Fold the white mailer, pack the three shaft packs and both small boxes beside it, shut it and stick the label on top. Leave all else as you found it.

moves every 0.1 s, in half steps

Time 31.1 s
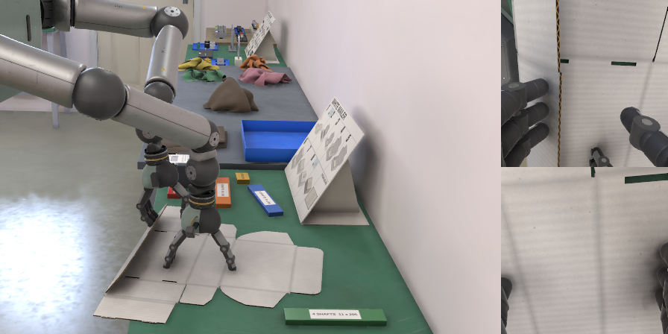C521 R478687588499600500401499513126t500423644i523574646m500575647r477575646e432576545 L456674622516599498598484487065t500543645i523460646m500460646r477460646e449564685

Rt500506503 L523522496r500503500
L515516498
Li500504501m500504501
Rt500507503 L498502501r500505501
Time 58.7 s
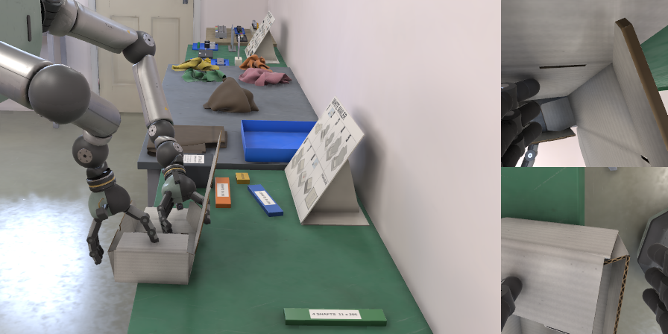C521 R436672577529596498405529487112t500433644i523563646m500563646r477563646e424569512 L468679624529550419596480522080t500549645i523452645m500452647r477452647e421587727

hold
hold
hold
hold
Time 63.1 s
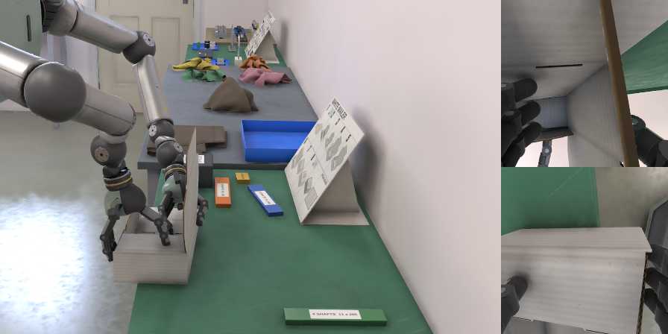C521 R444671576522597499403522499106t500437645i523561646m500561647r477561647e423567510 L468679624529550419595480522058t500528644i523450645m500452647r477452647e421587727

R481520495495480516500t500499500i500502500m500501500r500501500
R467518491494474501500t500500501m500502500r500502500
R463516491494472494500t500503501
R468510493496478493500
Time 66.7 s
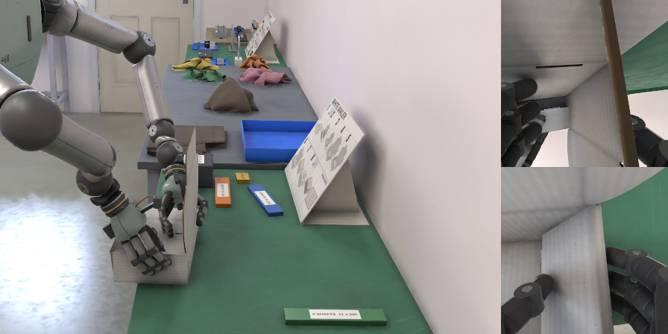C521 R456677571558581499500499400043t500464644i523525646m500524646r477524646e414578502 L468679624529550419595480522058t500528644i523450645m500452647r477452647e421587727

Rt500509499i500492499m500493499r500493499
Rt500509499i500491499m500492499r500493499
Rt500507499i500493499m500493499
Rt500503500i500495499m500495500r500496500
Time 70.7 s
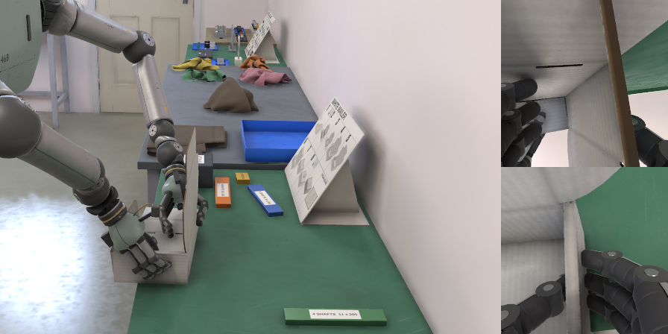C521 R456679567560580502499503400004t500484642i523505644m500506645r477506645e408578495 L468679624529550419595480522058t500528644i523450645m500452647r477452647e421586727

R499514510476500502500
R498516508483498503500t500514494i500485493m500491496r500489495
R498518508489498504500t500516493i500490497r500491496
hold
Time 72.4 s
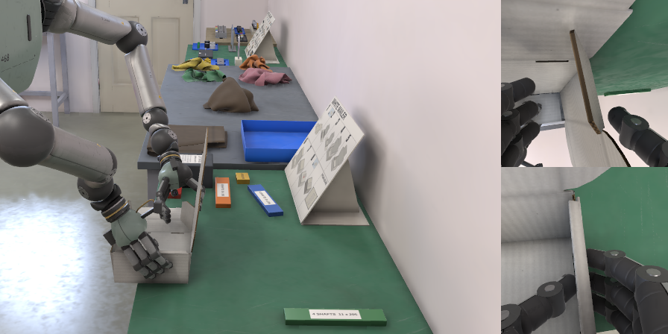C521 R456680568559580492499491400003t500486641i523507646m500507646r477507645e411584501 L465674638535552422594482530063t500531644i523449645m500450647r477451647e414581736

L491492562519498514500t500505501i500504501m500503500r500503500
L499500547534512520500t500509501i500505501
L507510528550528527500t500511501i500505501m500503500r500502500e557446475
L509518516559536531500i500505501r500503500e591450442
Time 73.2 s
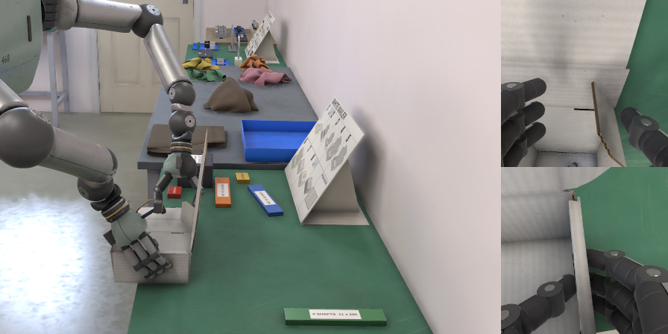C521 R456680568559580492499491400003t500486641i523507646m500507646r477507645e411585501 L458679645500587450600500500068t500542645i523458647m500456647r477457647e426567730

L444504453492502502500m500503500r500503500
L459500443493500499500
L475500436495500498500
L490500430496500500500e530514463
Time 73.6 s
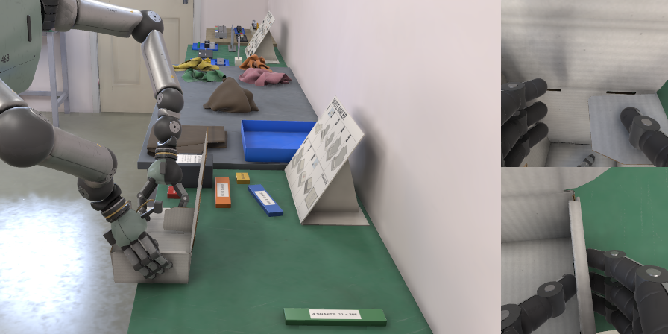C521 R456680568559580492499491400003t500486641i523507646m500507646r477507645e411585501 L450679633500584446600500500066t500543645i523458647m500458647r477459647e427571728

L509500431t500500499
L527498434
L536498450
L533498470
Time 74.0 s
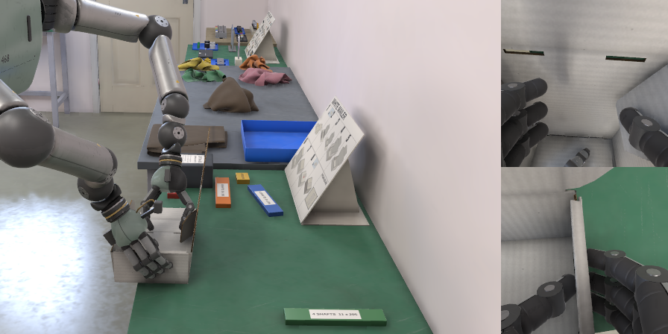C521 R457680568559580492499491400003t500486641i523508646m500507645r477506645e411585501 L456679621500584445600500500065t500542644i523458647m500458647r477459647e434573718

L503500501t500502500
L471500526
L469500527
hold
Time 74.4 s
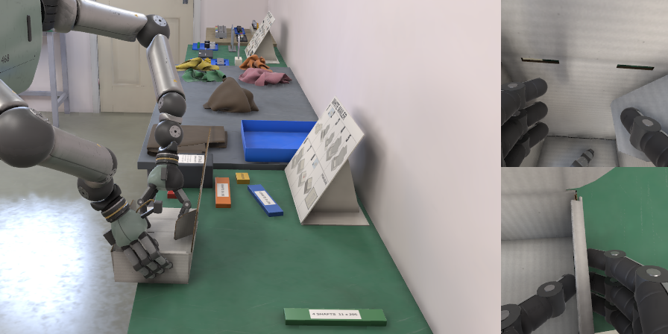C521 R456680568559580492499491400003t500486641i523508646m500507646r477506645e411585501 L452679624500584445600500500066t500543644i523458647m500458647r477459647e432573721

Lt500501501
hold
hold
hold
hold
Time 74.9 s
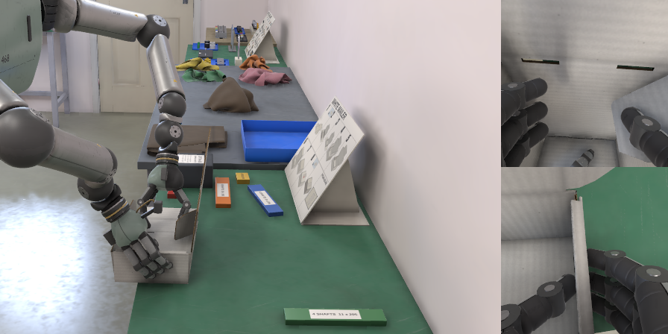C521 R456680568559580492499491400003t500486641i523508646m500507646r477506645e411585501 L452679624500584445600500500067t500543645i523458647m500458647r477459647e432573721

L486500540503500501500
L475500583507500501500e465476552
L479498606513500499500e463466553
L493496610521500500500t500499500
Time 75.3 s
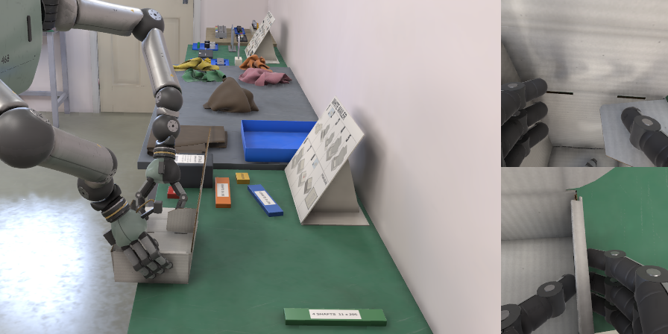C521 R456680568559580492499491400003t500486641i523508646m500507646r477506645e411585501 L449679639500587450600500500067t500543645i523459647m500458647r477459647e426569729

L497496609525500500500
L492496605526500501500
L470498581522500502500
L447498553514500501500e459500532
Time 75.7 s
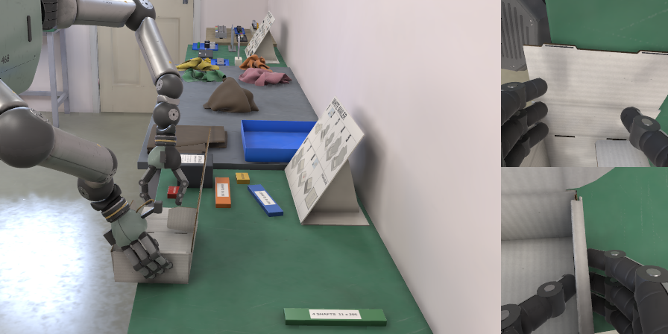C521 R457680568559580492499491400003t500486641i523508646m500507645r477506645e410585501 L446678661500594465600500500067t500543645i523459647m500458647r477459647e419563738

L430500519504500500500
L430502489496500500500
L461506460484502500500
L501510444475500500500
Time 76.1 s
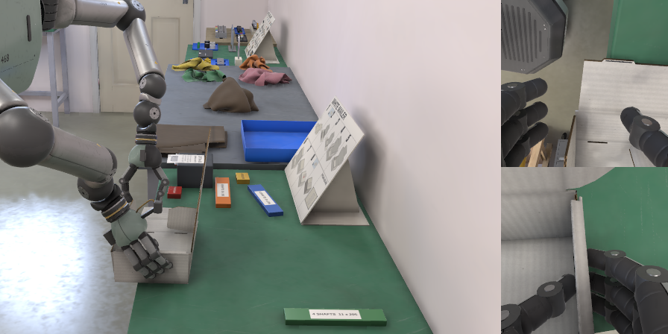C521 R456680568559580492499491400003t500486641i523508646m500507646r477506645e411585501 L434679660500593463600500500067t500543645i523459647m500458647r477459647e412566742

L534508458481500499500
L552504478491500500500
L562502484494500501500
L563500481493500499500e534500474
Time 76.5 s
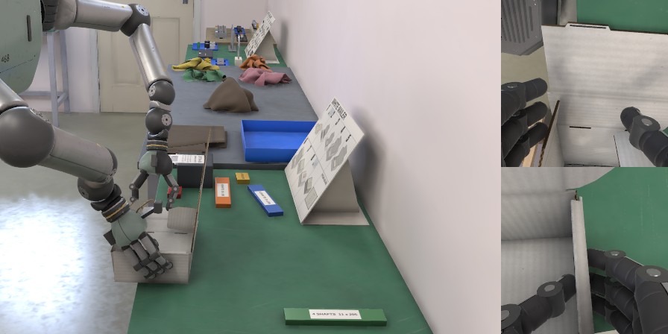C521 R457680568559580492499491400003t500486641i523508646m500507645r477506645e411585501 L444680654499589453600500500067t500543645i523459647m500458647r477458647e416569738

L557500470492500498500
L550500458490500499500
L535502448491500500500
L523502439493500499500r500502500
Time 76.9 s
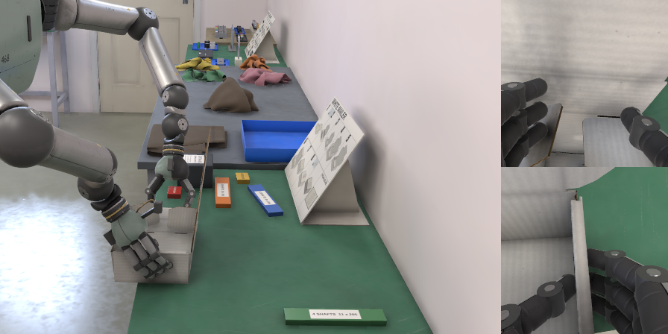C521 R457680568559580492499491400003t500486641i523508646m500507645r477506645e411585501 L454681645499585447600500499067t500543645i523459647m500458647r477458647e423570732

L507500434
L492500436497498499500
L476500438
L465498442
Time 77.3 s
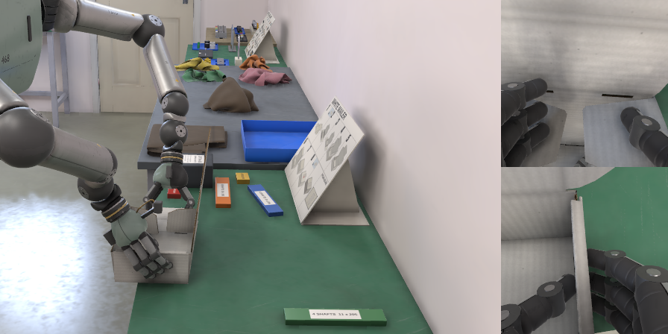C521 R457680568559580492499491400003t500486641i523508646m500507645r477506645e411585501 L453681632500584445600500500067t500543645i523459647m500458647r477460647e428574725

L461498455
L466498468t500500499r500499500
L479500482r500498500
Le509496491
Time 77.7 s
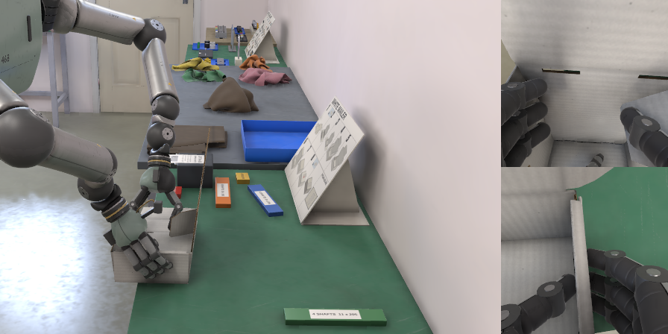C521 R457680568559580492499491400003t500486641i523508646m500507645r477506645e411585501 L447681624500584445600500500066t500542645i523459647m500459647r477461647e429577723

L497500499
Lr500497500
L501498502
L510486513
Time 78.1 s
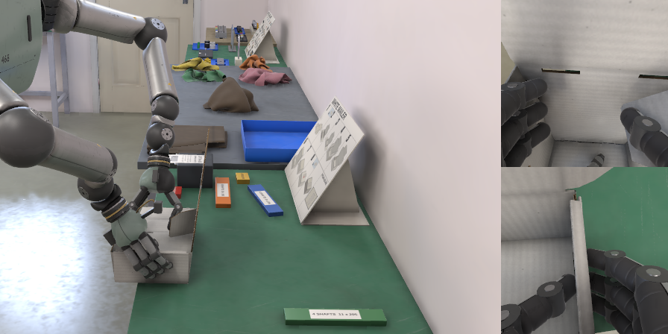C521 R457680568559580492499491400003t500486641i523508646m500507645r477506645e411585501 L447681624500584445600500500066t500542644i523459647m500459647r477460647e430576723

L519472526r500496500
L515448540501498502500
L505430554503492505500
L496426566508476514500r500499500
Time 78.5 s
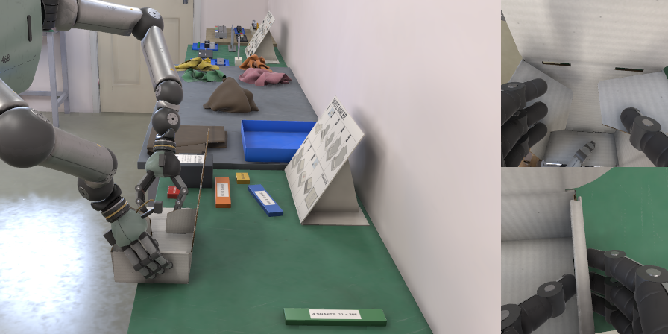C521 R457680568559580492499491400003t500486641i523508646m500507645r477506645e411585501 L450670633500584446600502503066t500543644i523459647m500459647r477457647e425568731

L491436569512462521500r500501500
L493460545509472516500r500502500
hold
hold
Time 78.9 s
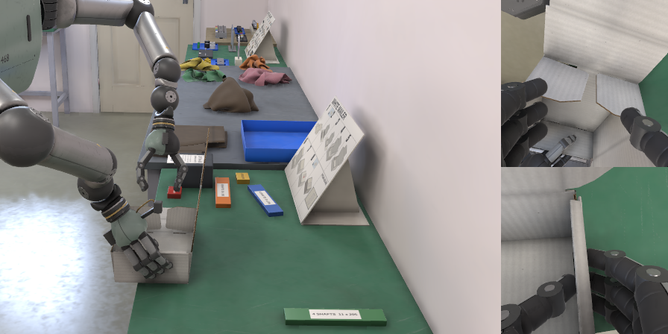C521 R457680568559580492499491400003t500486641i523508646m500507645r477506645e411585501 L448661643501587451597511522066t500543644i523459647m500459647r477458647e419563738

hold
hold
hold
L493480536504470519500t500504501i500497500m500497500r500497500
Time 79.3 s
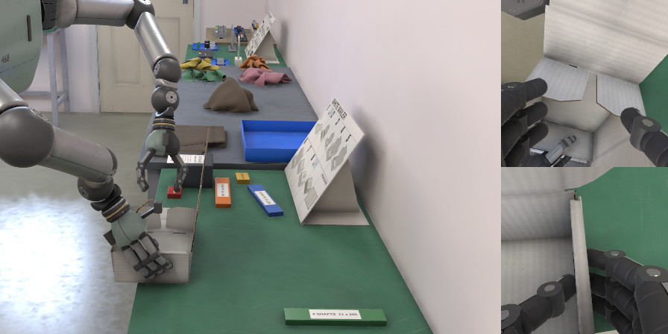C521 R457680568559580492499491400003t500486641i523508646m500507645r477506645e411585501 L448661644501587451596513524066t500543644i523459647m500459647r477459647e419563738

L489466570507440537500t500507501i500493500m500493500r500493500
L489476575500432546500t500510500i500490500m500490500r500490500
L493498561488434548500t500512500i500489500m500489500r500488500
L498518549476434550500t500513500i500488500m500488500r500488500
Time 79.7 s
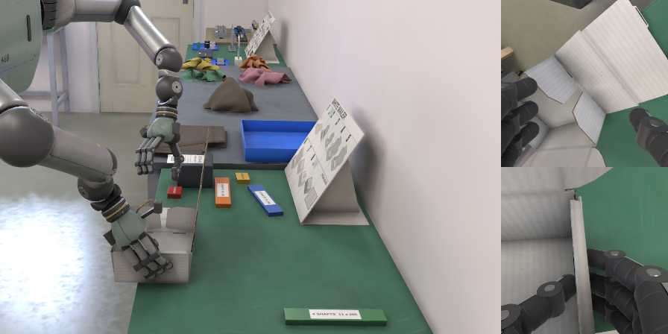C521 R457680568559580492499491400003t500486641i523508646m500507646r477506645e411585501 L447658659496585447563544565087t500553645i523448647m500448647r477448647e407560746

L498530542468436550500t500514500i500488500m500488500r500488500
L499534539466438546500t500512500i500491500m500491500r500491500
L499532535467442544500t500508500e472512511
L498524524475456533500t500504500
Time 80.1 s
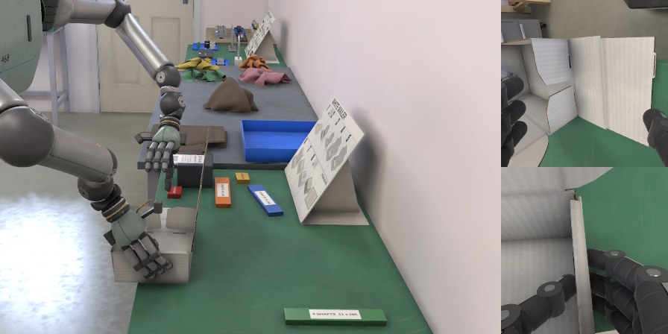C521 R457680568559580492499491400003t500486641i523508646m500507646r477506645e411585501 L447665667497568427511573567109t500565645i523438647m500438647r477438647e399564750

L499514514486472519500t500500499
L498506505493486508500t500499500
L498500501
L499498498500500500500
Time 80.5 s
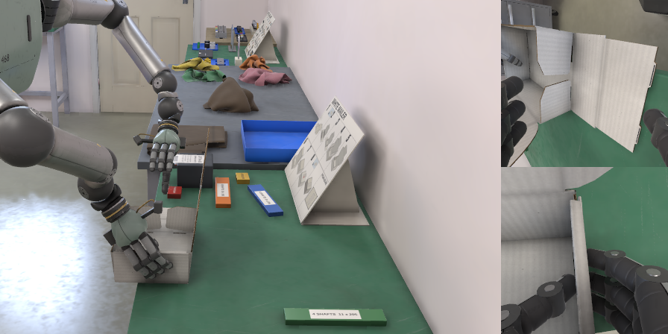C521 R457680568559580492499491400003t500486641i523508646m500507646r477506645e411585501 L447666668500564423500577564109t500564645i523438647m500438647r477437647e397565750

hold
L499500498
R495514498505498502500 L496506497
R495514496513498502500 L494512497500498500500
R495514491518498504500 L494516497
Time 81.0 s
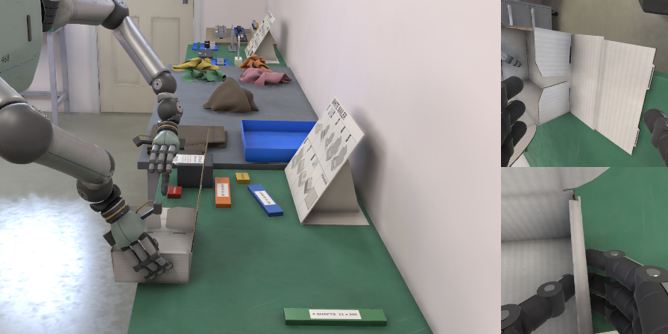C521 R457680568559580496499495400003t500486641i523507646m500507645r477507645e410582499 L446667668500564423500577564109t500564645i523438647m500438647r477437647e397565750

R494514490520500503500 L494516497500498500500
R494514490520500503500 L494514497
R496512489520498503500 L492514498500498500500
R495512491514498501500 L492514498
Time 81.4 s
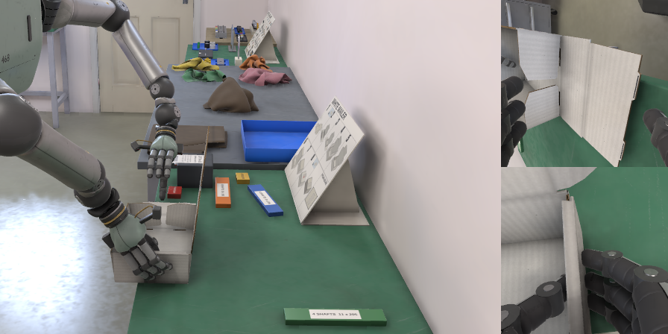C521 R456680567559581507500509400004t500484642i523505645m500506645r477507645e407577494 L445671668501564423499577564109t500564645i523438647m500438647r477437647e398567750

R496512493510500501500 L491514496502498499500
R495512496 L494508490
L498500480
L500496463
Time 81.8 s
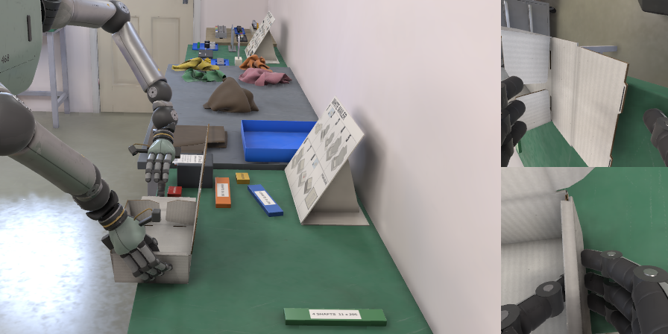C521 R456680567559580511500514401004t500484642i523505645m500506645r477507645e406577492 L444673666502564423499577564109t500564645i523438647m500438647r477437647e399568749

R495512496498500501500 L500490452502502499500
R495512498492500502500 L496476452508506493500
R494512501485500502500 L491460459515512485500
R494512506479498500500 L484456463523522476500
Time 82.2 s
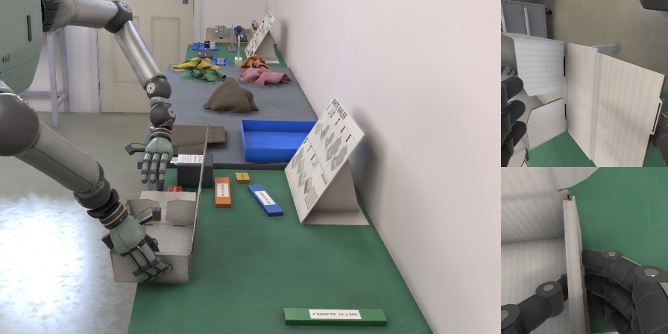C521 R456680567559581506499508400004t500485642i523505645m500506645r477506645e408578494 L443668657502568427506573568109t500565645i523438647m500438647r477437647e400567749

R495512507478498501500 L478462464530528467500
R493512508476500502500 L473470460534534458500
R494512510475500500500i500489495m500490495 L472478458536538454500e528492489
R494514510478500501500 L472484458540540452500t500499500e544500480
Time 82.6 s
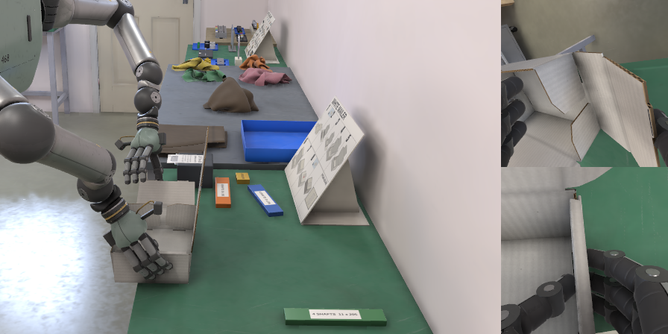C521 R456680568559580492499491400003t500486641i523508646m500507645r477506645e411584502 L438662649509583444542548577110t500565645i523438647m500438647r477437647e403564748

R493512508480498502500e506544540 L472488463540540452500e556506469
R494512506488498502500 L477494467541542454500
R494512506492500502500 L484500472545544457500
L486508476546544460500
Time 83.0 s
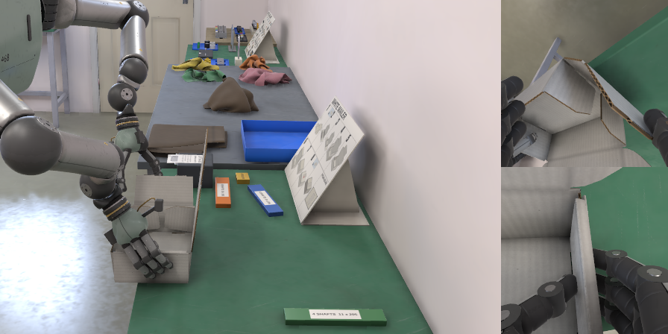C521 R457680569560579484499481402003t500487641i523509646m500508646r477506645e412591507 L434661643525591466575504566109t500565645i523438647m500438647r477437647e417567738

L491512480546540463500
R495512503499498503500 L494514481544538468500t500499500e618518363
L497512483540534473500
L505510484537530477500
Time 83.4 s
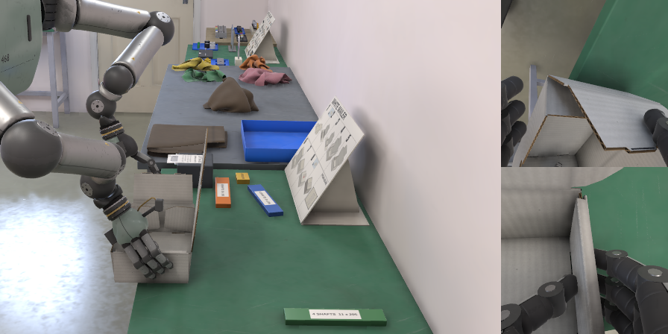C521 R457680569560578483499480402003t500487641i523509646m500508646r477506645e411592508 L432663639541590485587467538109t500565645i523438647m500438647r477437647e438571712

L509510479536528482500e578492305
L516508475536526487500e561454294
L520508475534522490500e535440322
L522508469526516497500e512448379
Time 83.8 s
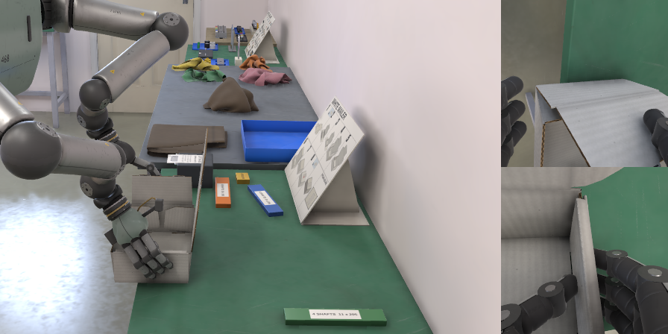C521 R457680569560578483499480402003t500487641i523509646m500508646r477506645e411592508 L435665634549587496587452509109t500564645i523438647m500438647r477437647e450564673

L517512465516508507500e500464443
L514514464508502518500e504478507
L514518464501500531500e501496564
L517524470499500547500e495508592
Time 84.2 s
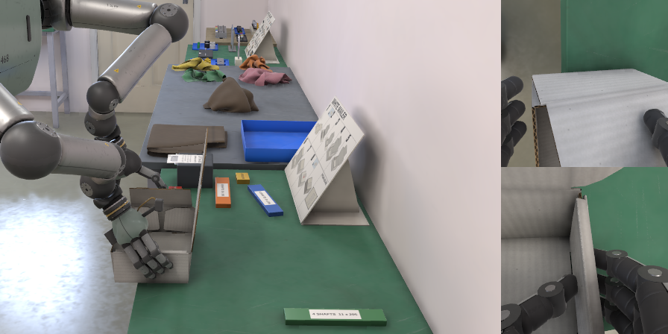C521 R457680569560578483499480402003t500487641i523509646m500508646r477506645e411592508 L438668627538592502592462503109t500565645i523438647m500438647r477437647e451559671

R495512503502498503500 L510528481499508547500e494508579
R494512501508498502500 L495526496502522529500
R495512498513498502500 L481522504505532509500
R495510496515498503500 L474518507505532497500
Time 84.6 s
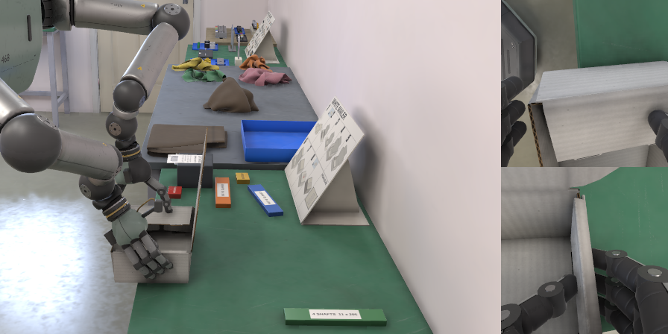C521 R457680569560579487499485401003t500487641i523509646m500508645r477506645e412588505 L438672624520598501597480489114t500569643i523438647m500438647r477437647e450561679

R495510496514498504500 L477512508504522495500t500494502
L485508506502512499500t500492503
Ri500489495 Lt500491503
L495504503502500503500t500490503
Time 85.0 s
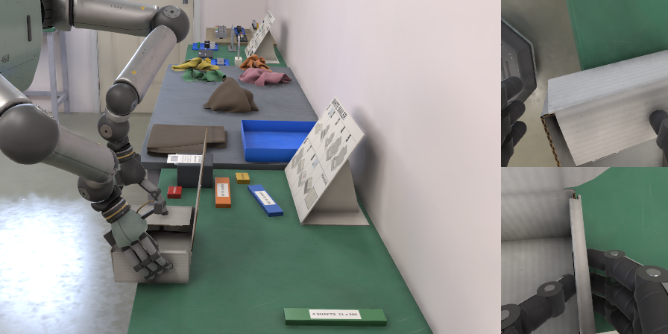C521 R456680569559580492500491400003t500486641i523508646m500507645r477506645e412583502 L436673625524597499595476478114t500569644i523438647m500438647r477437647e450562678

Lt500489503
hold
L493506508504510500500t500492502i500502500m500502500r500502500
L493508520510532490500t500491501i500506500m500506500r500506500
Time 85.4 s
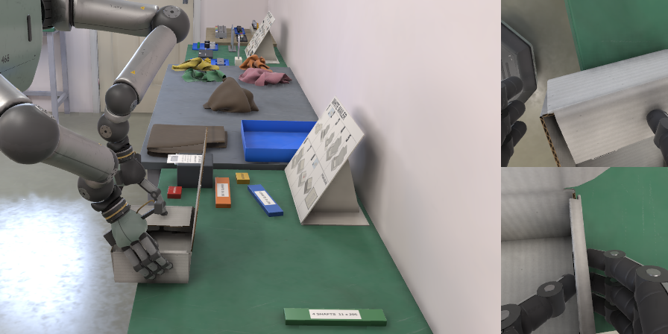C521 R456680569559580493500491400003t500486641i523507646m500507645r477506645e412583502 L436673625525597500594476475112t500567645i523438647m500438647r477438647e450562677

L497510527518554483500t500488501i500509500m500509500r500509500e500514491
L509510529521566479500t500487501i500511500m500511500r500511500e494530517
L518508529523572476500t500488500i500511500m500511500r500511500e494534533
L525504525525572475500t500490500i500511500m500511500r500511500e490528535
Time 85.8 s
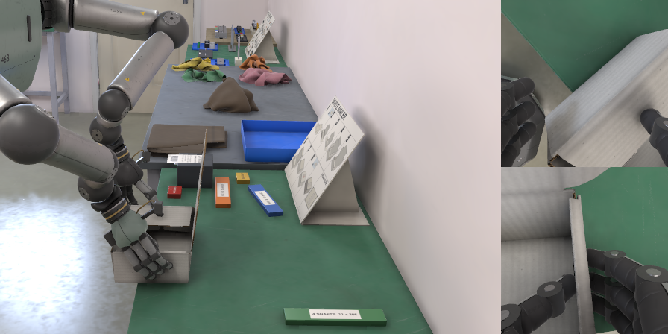C521 R456680569559580493500491400003t500486641i523507646m500507645r477506645e412583502 L439674630541591498567468433093t500560645i523449647m500449647r477449647e450566679

L528500517526564476500t500490500i500511500m500511500r500511500e492522534
L528498509523556480500t500503500i500511500m500512500r500511500e488518544
L528498505521550481500i500512500m500512500r500512500e492504539
Ri500490496m500490496 L529496502521546481500i500512500m500512500r500512500e499484514
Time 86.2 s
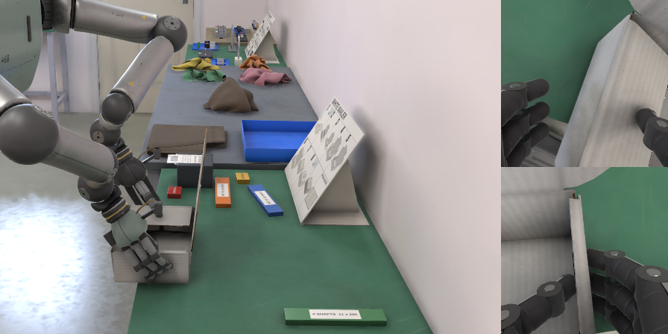C521 R456680569559580493500491400003t500486641i523507646m500507645r477506645e412583502 L446673632553584492526474407078t500558645i523462647m500462647r477461647e448569686

L526496497520540482500t500492501i500501500m500501500r500501500
L519498494512526489500t500479500i500504499m500504499r500504499
L514500492506512494500t500467498i500508498m500509498r500508498
L511504491506504499500t500464495i500514497m500514497r500514497
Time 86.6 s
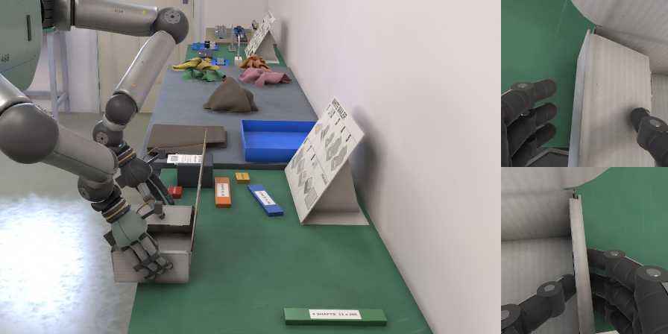C521 R456680569559580493500491400003t500486641i523508646m500507645r477506645e412583502 L450673631559580488504482402061t500547645i523468646m500469646r477468646e449564684

L509508491507500501500t500469494i500514497m500514497r500514497
Rt500516492r500490495 L507510492512498500500t500474494i500514498m500514498r500514498
L509512492516498500500t500500502i500493502m500493502r500494502
L510512494517500502500t500506503m500489503r500491503
